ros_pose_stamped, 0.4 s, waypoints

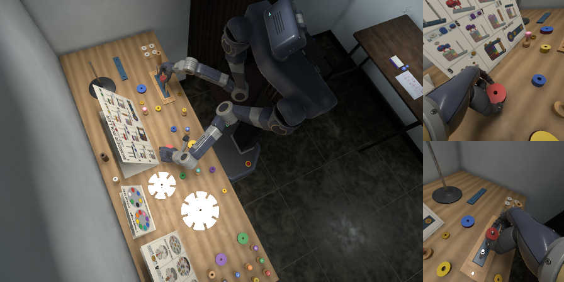R 381 -376 119, 42 5 -91, 12 -99 0, 17, tips 15 24 124, 15 68 125, 7 44 68, -10 41 60, -21 40 54. L 508 0 30, -23 -35 -91, -84 54 0, 32, tips 15 -14 124, 15 -78 125, 6 -45 63, -10 -43 56, -22 -42 51. Base. Camera 656 430 1393, -26 -26 -93, -89 44 13
right_pose: {position: {x: 0.3808, y: -0.3761, z: 0.1188}, orientation: {x: -0.974, y: -0.060, z: -0.217, w: 0.013}}
right_gripper: {position: 0.0167}
right_thumb: {thumb_x: 0.0147, thumb_y: 0.0243, thumb_z: 0.1241}
right_index: {index_x: 0.0151, index_y: 0.0680, index_z: 0.1254}
right_middle: {middle_x: 0.0067, middle_y: 0.0439, middle_z: 0.0677}
right_ring: {ring_x: -0.0100, ring_y: 0.0413, ring_z: 0.0601}
right_little: {little_x: -0.0211, little_y: 0.0402, little_z: 0.0543}
left_pose: {position: {x: 0.5075, y: 0.0004, z: 0.0301}, orientation: {x: 0.468, y: -0.857, z: 0.103, w: 0.190}}
left_gripper: {position: 0.0323}
left_thumb: {thumb_x: 0.0145, thumb_y: -0.0142, thumb_z: 0.1240}
left_index: {index_x: 0.0145, index_y: -0.0783, index_z: 0.1251}
left_middle: {middle_x: 0.0062, middle_y: -0.0447, middle_z: 0.0628}
left_ring: {ring_x: -0.0101, ring_y: -0.0434, ring_z: 0.0558}
left_little: {little_x: -0.0221, little_y: -0.0420, little_z: 0.0508}
base: {forward: 0.0000, left: 0.0000, turn_left: 0.000}

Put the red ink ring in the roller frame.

right_pose: {position: {x: 0.3800, y: -0.3766, z: 0.0646}, orientation: {x: -0.974, y: -0.059, z: -0.217, w: 0.013}}
right_gripper: {position: 0.0014}
right_thumb: {thumb_x: 0.0138, thumb_y: 0.0297, thumb_z: 0.1232}
right_index: {index_x: 0.0154, index_y: 0.0637, index_z: 0.1246}
right_middle: {middle_x: 0.0067, middle_y: 0.0440, middle_z: 0.0680}
right_ring: {ring_x: -0.0101, ring_y: 0.0413, ring_z: 0.0600}
right_little: {little_x: -0.0207, little_y: 0.0403, little_z: 0.0545}
left_pose: {position: {x: 0.5074, y: 0.0004, z: 0.0302}, orientation: {x: 0.468, y: -0.857, z: 0.103, w: 0.189}}
left_gripper: {position: 0.0173}
left_thumb: {thumb_x: 0.0144, thumb_y: -0.0231, thumb_z: 0.1230}
left_index: {index_x: 0.0161, index_y: -0.0695, index_z: 0.1244}
left_middle: {middle_x: 0.0063, middle_y: -0.0447, middle_z: 0.0627}
left_ring: {ring_x: -0.0102, ring_y: -0.0436, ring_z: 0.0555}
left_little: {little_x: -0.0218, little_y: -0.0421, little_z: 0.0510}
